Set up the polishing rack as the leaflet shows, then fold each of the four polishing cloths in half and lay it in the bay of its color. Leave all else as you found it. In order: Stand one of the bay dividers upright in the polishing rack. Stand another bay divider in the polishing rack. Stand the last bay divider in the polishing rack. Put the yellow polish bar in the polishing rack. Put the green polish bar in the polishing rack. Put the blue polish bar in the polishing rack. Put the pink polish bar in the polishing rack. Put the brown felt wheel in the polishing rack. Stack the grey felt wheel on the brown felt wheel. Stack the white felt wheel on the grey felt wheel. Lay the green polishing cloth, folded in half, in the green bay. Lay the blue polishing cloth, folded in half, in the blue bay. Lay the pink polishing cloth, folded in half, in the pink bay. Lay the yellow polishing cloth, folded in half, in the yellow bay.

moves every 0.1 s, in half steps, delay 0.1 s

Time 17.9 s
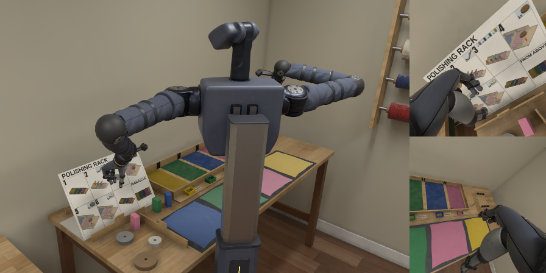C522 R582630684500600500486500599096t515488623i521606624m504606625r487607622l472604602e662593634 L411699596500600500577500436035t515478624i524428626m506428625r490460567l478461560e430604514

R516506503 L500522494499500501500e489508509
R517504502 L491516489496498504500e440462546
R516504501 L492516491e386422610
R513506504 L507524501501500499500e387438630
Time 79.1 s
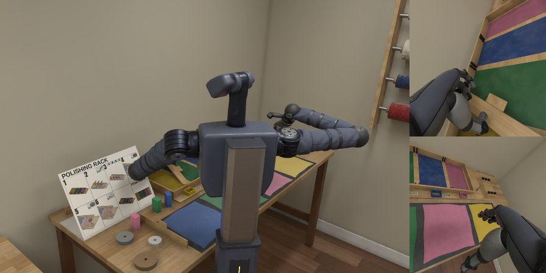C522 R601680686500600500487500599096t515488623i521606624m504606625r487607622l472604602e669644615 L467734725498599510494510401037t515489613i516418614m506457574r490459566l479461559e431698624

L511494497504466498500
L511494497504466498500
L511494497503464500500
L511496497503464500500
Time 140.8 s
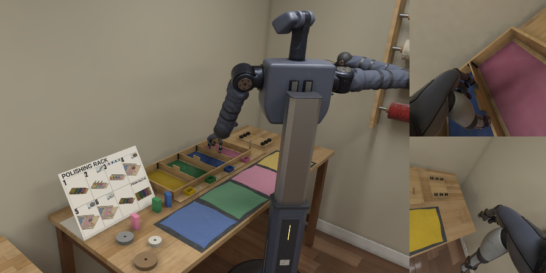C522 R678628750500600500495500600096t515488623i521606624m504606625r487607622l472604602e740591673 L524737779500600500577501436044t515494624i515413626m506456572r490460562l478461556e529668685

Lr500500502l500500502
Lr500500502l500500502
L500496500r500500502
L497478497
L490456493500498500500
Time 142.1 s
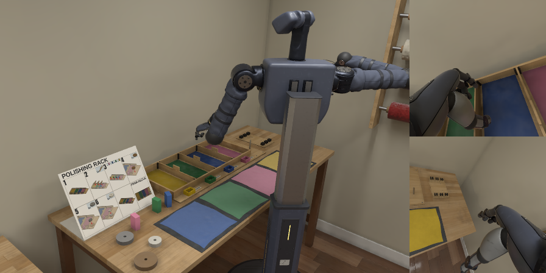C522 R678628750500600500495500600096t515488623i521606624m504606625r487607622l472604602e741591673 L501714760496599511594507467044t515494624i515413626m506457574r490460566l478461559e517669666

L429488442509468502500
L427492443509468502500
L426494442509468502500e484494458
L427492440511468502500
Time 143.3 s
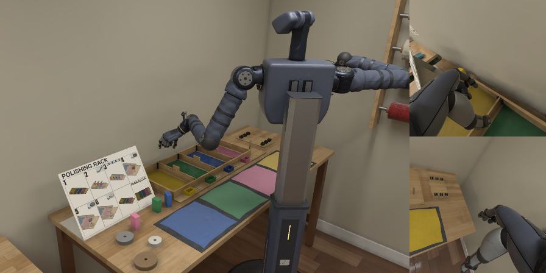C522 R678628750500600500495500600096t515488623i521606624m504606625r487607622l472604602e740591673 L450712723478594525591510541044t515494624i515413626m506457574r490460566l478461559e511667645

L430510446511468502500e494496497
L429508450510468501500e492498506
L431508454509468502500e489498512
L432512453509468502500e488496513
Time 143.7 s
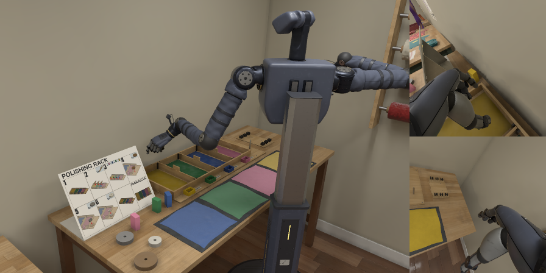C522 R678628750500600500495500600096t515488623i521606624m504606625r487607622l472604602e740591673 L434714712471592526578507563044t515494624i515413626m506457574r490460566l478461559e509666646

L431518449510468504500e487494515
L430524446510468504500
L430530443509468502500
L430534443510470501500
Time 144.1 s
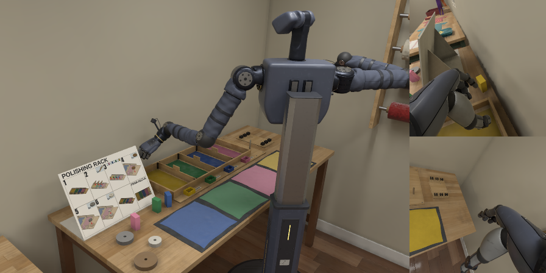C522 R678628750500600500495500600096t515488623i521606624m504606625r487607622l472604602e740591673 L418720699463590525560503580044t515494624i515413626m506457574r490460566l478461559e506664650

L430536443507478501500
L433536443503488503500
L448530453
L467522465500498500500
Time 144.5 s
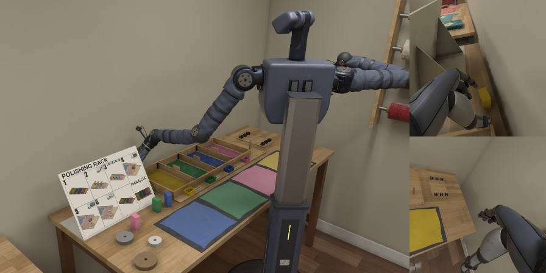C522 R678628750500600500495500600096t515488623i521606624m504606625r487607622l472604602e740591673 L405727688460588524551500586044t515494624i515413626m506457574r490460566l478461559e500661654

L483510483
hold
hold
hold
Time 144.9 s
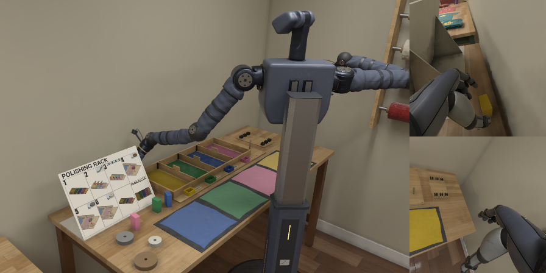C522 R678628750500600500495500600096t515488623i521606624m504606625r487607622l472604602e740591673 L401729685460588524550500587044t515494624i515413626m506457574r490460566l478461559e498659655

L499506501t500496500i500503500
L497514503
L496520502i500503500
L497526503t500496500i500503500r500500499
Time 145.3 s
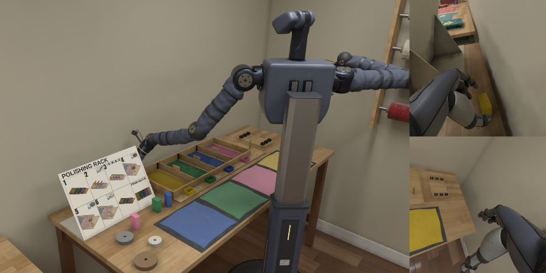C522 R678628750500600500495500600096t515488623i521606624m504606625r487607622l472604602e741591673 L401732686460588524550500587039t515490624i515416626m506457574r490460566l478461559e497659658

L497528503t500499500i500501500r499500500
L495526503t500495500i500504500r500500499
L496522502t501501500i500499500r500500501
L499518501i500499500
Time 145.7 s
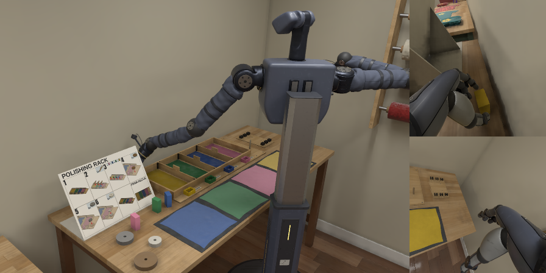C522 R678628750500600500495500600096t515488623i521606624m504606625r487607622l472604602e740591673 L400737686460588524550500586034t515487624i515419626m506457574r490460566l478461559e494656664

L500510500
hold
hold
Lt500496500i500504500
Lt500495500
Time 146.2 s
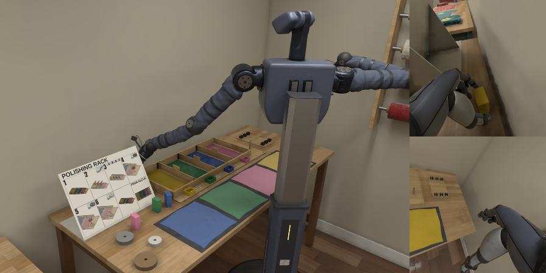C522 R678628750500600500495500600096t515488623i521606624m504606625r487607622l472604602e740591673 L400739686459588524550500586038t515489624i515417626m506457574r490460566l478461559e494656666

Li500504500
Lt500496500i500505500
Lt499496500i500505500
Li500506500
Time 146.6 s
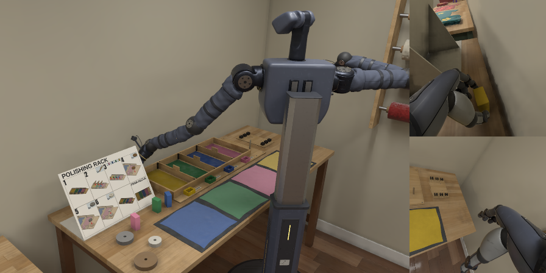C522 R678628750500600500495500600096t515488623i521606624m504606625r487607622l472604602e741591673 L400739686460588523550500586028t515483624i515423626m506457574r490460567l478461559e494656666

Lt500496500i500506500
Lt500496500i500503500
Lt500496500i500500499
Lt500499500i500503499
Lt501495499i501509498m500500499r500500498
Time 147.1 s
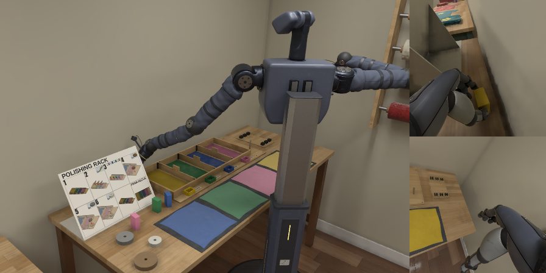C522 R678628750500600500495500600096t515488623i521606624m504606625r487607622l472604602e741591673 L400739686460588524550500586023t515480624i515426625m506457574r490460567l478461559e494656666

Lt501490498i502515497m500500497r500500497l501500497
Lt501486497i502516497
Lm500500497r500500497
Lm500500497r500500497l501499498
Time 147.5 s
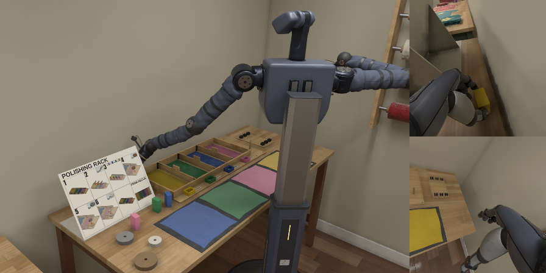C522 R678628750500600500495500600096t515488623i521606624m504606625r487607622l472604602e740591673 L400739686460588523550500587021t515479624i516430625m506457571r490460564l479461557e494656666

Lm500500497l501499498
Lm500500497r500500497l500500498
L500496500m500500497r500500497l500500498
L501480501
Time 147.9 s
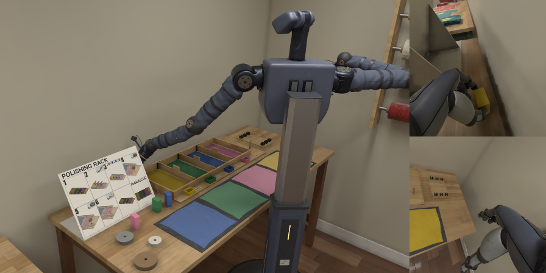C522 R678628750500600500495500600096t515488623i521606624m504606625r487607622l472604602e740591673 L400739686460588523550500587021t515479624i516429625m506456568r490460561l479460555e494656666

L509460502m500500497r500499497l500499498
L522438512
L537426525e527522446
L553430537m500499498r499499499l500499499
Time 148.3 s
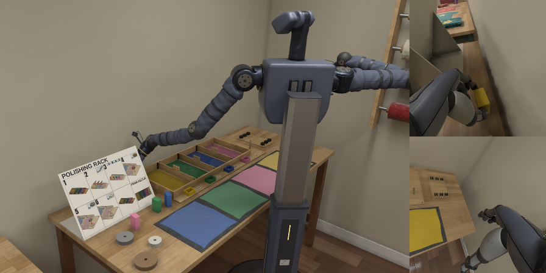C522 R678628750500600500495500600096t515488623i521606624m504606625r487607622l472604602e740591673 L402731688460588523550500587021t515479624i516430625m506456565r490459558l479459552e498660657

L565444542500502500500
L576460535500504500500
L585472525500506500500t502486497r500499499
L591480506500506500500
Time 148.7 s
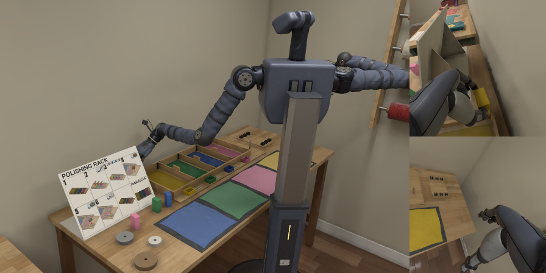C522 R678628750500600500495500600096t515488623i521606624m504606625r487607622l472604602e740591673 L416718696460588524551500586022t515479624i516430625m506455563r490458557l478458551e506665650

L593484489500506500500e554516449
L592490478500506500500e553510443
L589496472500506500500e556508443
L587500468500506500500e558506442
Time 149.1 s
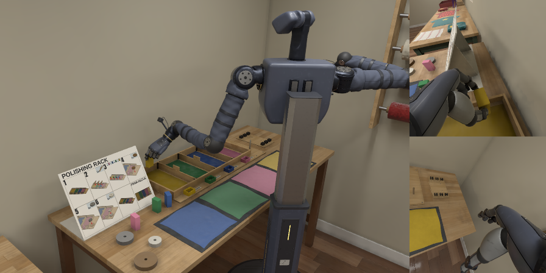C522 R678628750500600500495500600096t515488623i521606624m504606625r487607622l472604602e740591673 L436714694461588526555500583022t515479624i516429625m506455563r490458556l478458551e518668639

L584500466e543492434
L583500461500504500500e524478425
L581500457499506499500e513468420
L581500452499506499500e505462419
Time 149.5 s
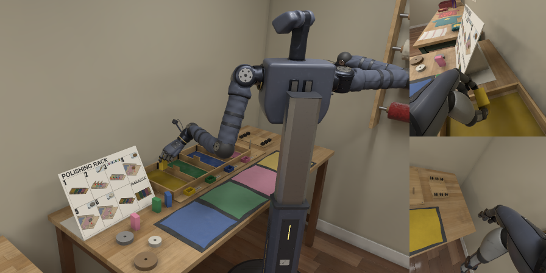C522 R678628750500600500495500600096t515488623i521606624m504606625r487607622l472604602e740591673 L458713686462588527559501581022t515479624i516429625m506455563r490458556l478458551e528665620

L579498450500506500500e510458423
L578496449500506500500e509454427
L578496449500506500500e509452433
L575500449500506500500e524458441
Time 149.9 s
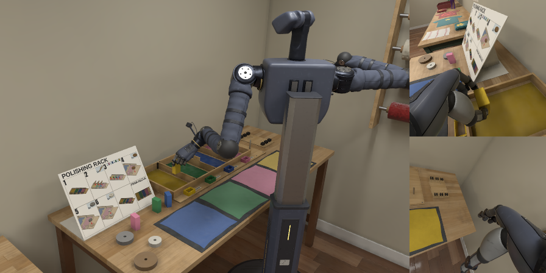C522 R678628750500600500495500600096t515488623i521606624m504606625r487607622l472604602e740591673 L473713676463588528562501579022t515479624i516429625m506455563r490458556l478458551e530658607

L568514451e540466452
L547542462e534482477
L527568476e521500497
L511568488499502499500
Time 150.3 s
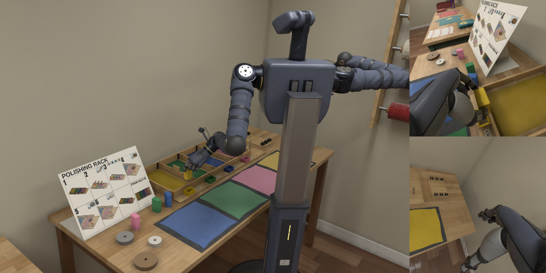C522 R678628750500600500495500600096t515488623i521606624m504606625r487607622l472604602e741591673 L488717666463588529564501577022t515479624i516429625m506455563r490458556l478458551e536651597

L501552496
L499528499501500499500
L501508499
hold
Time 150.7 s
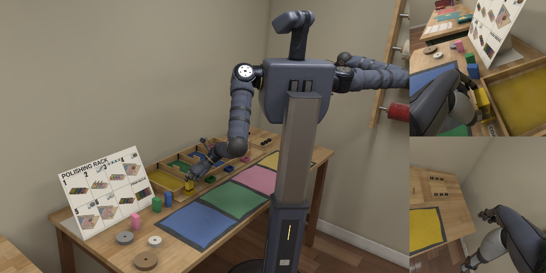C522 R678628750500600500495500600096t515488623i521606624m504606625r487607622l472604602e740591673 L489729664464589530564500577022t515479624i516429625m506455563r490458556l478458551e538653599

hold
hold
L497504503
L499508504
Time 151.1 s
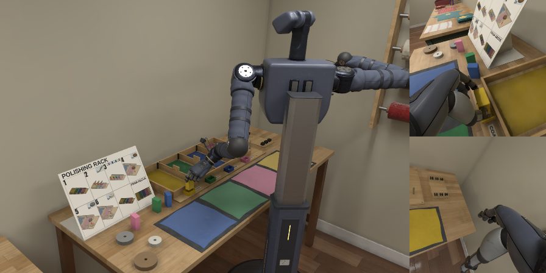C522 R678628750500600500495500600096t515488623i521606624m504606625r487607622l472604602e741591673 L489729664464589530564500577022t515479624i516429625m506455563r490458556l478458551e538653599

L497510503
L499510501
L500510500
L500510500
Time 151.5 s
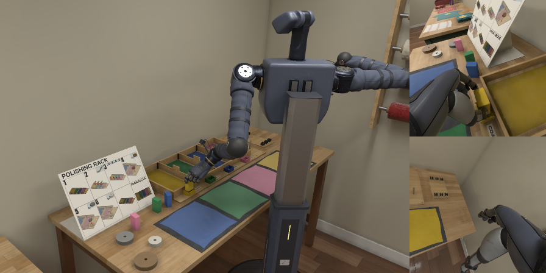C522 R678628750500600500495500600096t515488623i521606624m504606625r487607622l472604602e741591673 L489731665464589529564501577022t515479624i516429625m506455563r490458556l478458551e538654600

L500510500
L500510500
L500510500
L500510500
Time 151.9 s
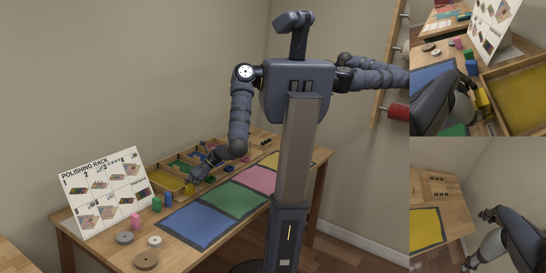C522 R678628750500600500495500600096t515488623i521606624m504606625r487607622l472604602e741591673 L489733665464589530564500577022t516479624i516430625m506455563r490458556l478458551e539655601

L501510499
L500508500
L499508501e493504505
L499508501e493504505
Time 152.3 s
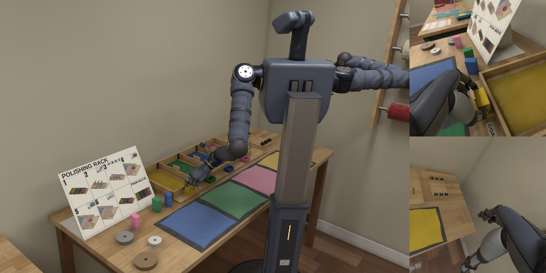C522 R678628750500600500495500600096t515488623i521606624m504606625r487607622l472604602e741591673 L489736665464589530564500577022t516479624i516430625m506455563r490458556l478458551e538656602

L500506500e497502503
hold
hold
hold
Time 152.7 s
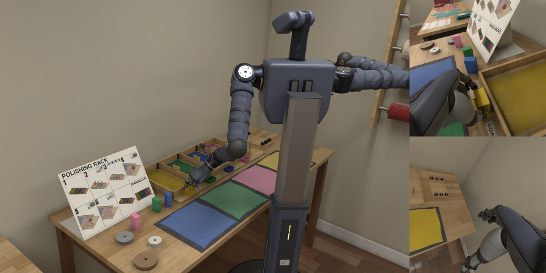C522 R678628750500600500495500600096t515488623i521606624m504606625r487607622l472604602e740591673 L489737665464589530564501577022t516479624i516429625m506455563r490458556l478458551e538656603

Lt501490498i501511498
Lt500497500i500504500
Lt500501500i500499500
Lt500502500i500498500
Lt500503500i500497500
Lt500504500i500496500
Lt500508500i500491500m500501505r500501502l500501502
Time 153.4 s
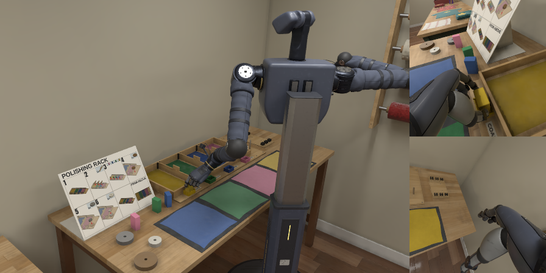C522 R678628750500600500495500600096t515488623i521606624m504606625r487607622l472604602e740591673 L489737665464589529564500577026t515482624i515427626m506455563r490458556l478458551e538656603

Lt500506500m500502507r500502506l501502506
Lm500502508r500500505
Lm500500506r500501503l500501502
Lm500499504r500500502l500500502
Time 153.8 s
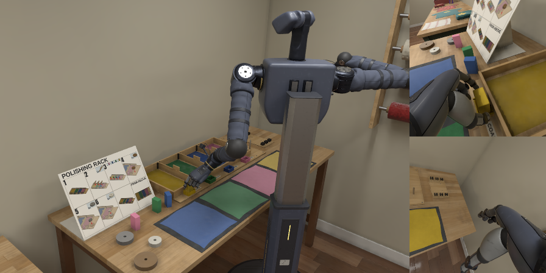C522 R678628750500600500495500600096t515488623i521606624m504606625r487607622l472604602e740591673 L489737665464589529564500577035t515488624i515418626m506458570r490459562l479460557e538656603

Lm500499503r500500502
Lr500500502
Lr500500502l500500502
Lr500500502
L500498500r500500502
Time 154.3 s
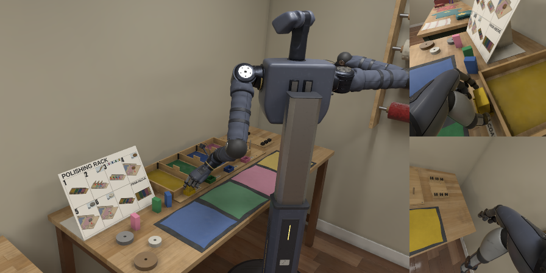C522 R678628750500600500495500600096t515488623i521606624m504606625r487607622l472604602e740591673 L489737665464589529564500577037t515489624i515418626m506457574r490459564l479461559e538656603

L499482499
L495464493r500501501
L485450478497500497500
L474444463494498492500e477462463
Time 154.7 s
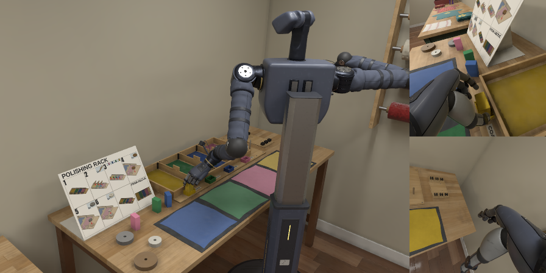C522 R678628750500600500495500600096t515488623i521606624m504606625r487607622l472604602e740591673 L487730663465589529564501577037t515489624i515418626m506457574r490460566l478461559e538652599

L459454453489498488500e461456465
L446468444485498484500e456456471
L439480443485498481500e472468477
L437490441485498481500e484480485
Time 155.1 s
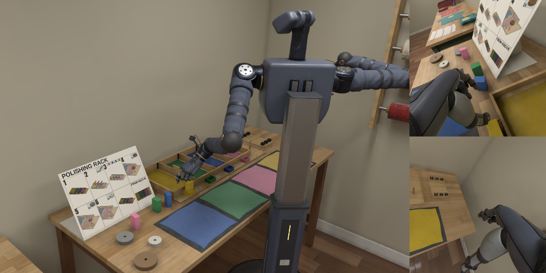C522 R678628750500600500495500600096t515488623i521606624m504606625r487607622l472604602e740591673 L479722652474594521563501578037t515489624i515418626m506457574r490460566l478461559e531645593

L439496443486498482500e473478492
L440498447486498482500e462478498
L438502447485498481500e473496506
L436506448485496481500e485514514
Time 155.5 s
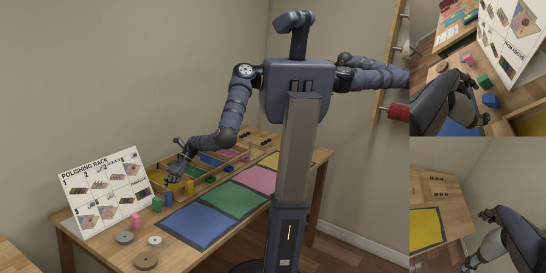C522 R678628750500600500495500600096t515488623i521606624m504606625r487607622l472604602e741591673 L464722638490599509562500579037t515489624i515418626m506457574r490460566l478461559e524640592

L438514450485496484500e483518519
L441524452488498487500
L458530466494500492500
L475530480
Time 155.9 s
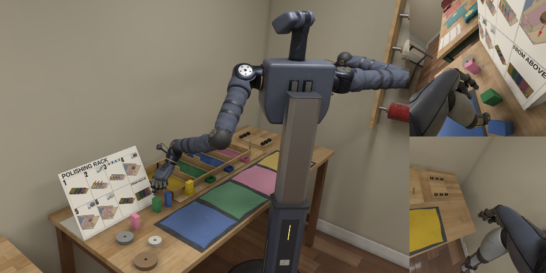C522 R678628750500600500495500600096t515488623i521606624m504606625r487607622l472604602e740591673 L453726628500600501560500580037t515489624i515418626m506457574r490460566l478461559e520643595

L490518491499500501500
L500506497
hold
hold
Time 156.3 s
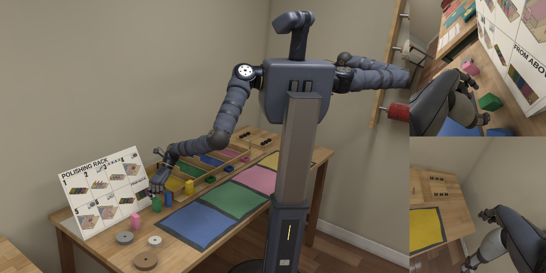C522 R678628750500600500495500600096t515488623i521606624m504606625r487607622l472604602e740591673 L451729626500600500561500580037t515489624i515418626m506457574r490460566l478461559e518644597

L499504499t500496500i500504500
L498512496t500495500i500505500
L500518497
L501520499t499500500i500501500
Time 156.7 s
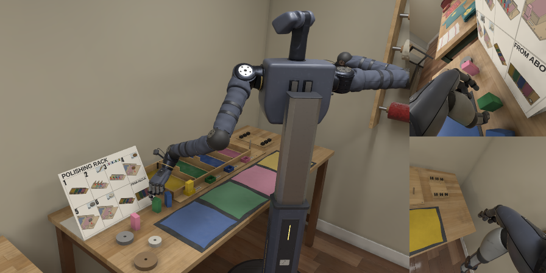C522 R678628750500600500495500600096t515488623i521606624m504606625r487607622l472604602e740591673 L451731626500600500560500580031t515485624i515422626m506457574r490460566l478461559e518644597

L500522500t500496500i500505500r500500499
L501522499t500498500i500502500r500499500
L500518497t500496500i500505500
L499512499t500499500i500499500
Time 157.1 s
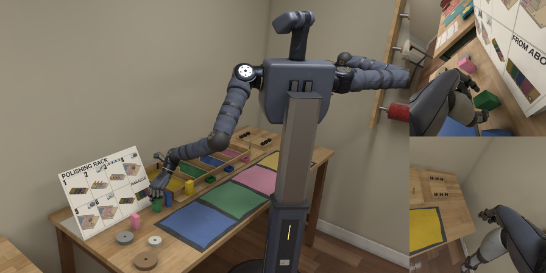C522 R678628750500600500495500600096t515488623i521606624m504606625r487607622l472604602e740591673 L451736625500600500560500580026t515482624i515426626m506457574r490459566l478461559e519647599

L499506499
Lr500501500
hold
hold
Lt500495500i500506500
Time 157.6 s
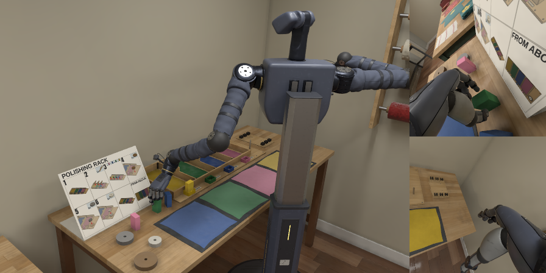C522 R678628750500600500495500600096t515488623i521606624m504606625r487607622l472604602e740591673 L451737625500600500561500580026t515482624i515425626m506457574r490460566l478461559e519647600

hold
Li500506500
Lt500496500i500506500
Lt500496500i500506500
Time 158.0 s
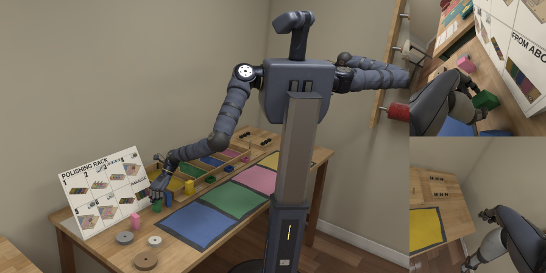C522 R678628750500600500495500600096t515488623i521606624m504606625r487607622l472604602e740591673 L451737625500600500560500580019t515477624i515430626m506457574r490460566l478461559e519647600

Li500506500
Lt499496500i500506500
Lt499496500i500506500
Lt500499500i500503499
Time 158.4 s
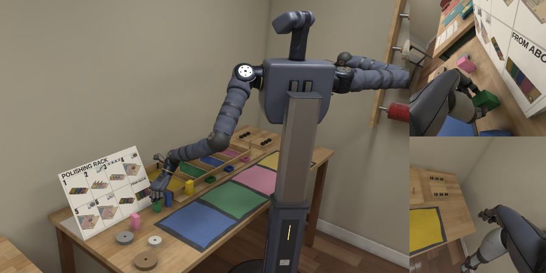C522 R678628750500600500495500600096t515488623i521606624m504606625r487607622l472604602e740591673 L451737625500600500560500580012t515474625i515436626m506457574r490460566l478461559e519647600

Lt501494498i501508497m500500499r500500499l501500499
Lt501488497i502513496m500500497r500500497l501500497
Lt501484495i502514495
Lt501485496m500500497r500500497
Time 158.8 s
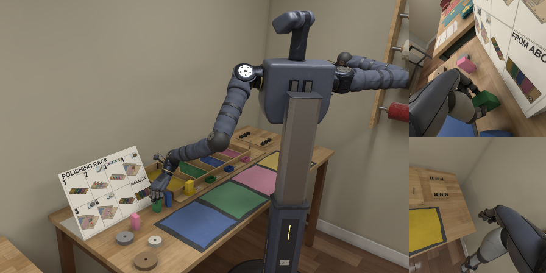C522 R678628750500600500495500600096t515488623i521606624m504606625r487607622l472604602e740591673 L451737625500600500560500580011t515474624i515438625m506456572r490460564l479461558e519647600

Lt501484496i502514495m500500497r500500497l500500498
Lt501485496m500500497l500500498
Lm500500497r500500497l500500498
Lm500500497r500500497l500499498
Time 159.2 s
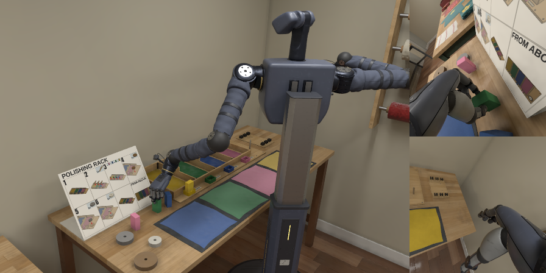C522 R678628750500600500495500600096t515488623i521606624m504606625r487607622l472604602e740591673 L451737625500600500560500580011t515473624i515438625m507456569r490460561l479460555e519647600

L499488501
L497470500m500500497r500499497l500499498
L500446500e494472476
L503422503m500500497l500499498e498466472
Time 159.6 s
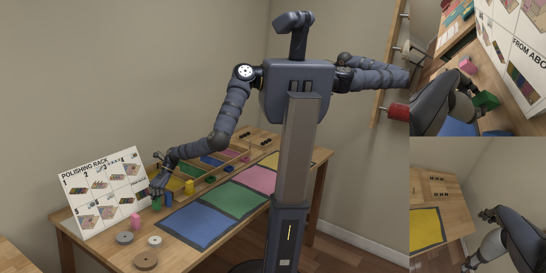C522 R678628750500600500495500600096t515488623i521606624m504606625r487607622l472604602e740591673 L450733625500600500560500580011t515473624i515438625m507456566r490460558l479459553e519646599

L503412511500504500500e517482478
L508420518500510497500m500499498r500499499e533500487
L514436529499518499500e539512495
L525458541500526500500e540516498
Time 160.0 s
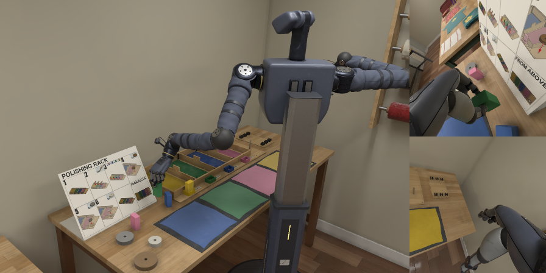C522 R678628750500600500495500600096t515488623i521606624m504606625r487607622l472604602e741591673 L452715628500600500565500576011t515473624i515438625m507456563r490459557l478458551e522642594

L530474551500532500500r499498499e527506494
L531482555500532500500e509494492
L533488553500532500500
L536494553500532500500
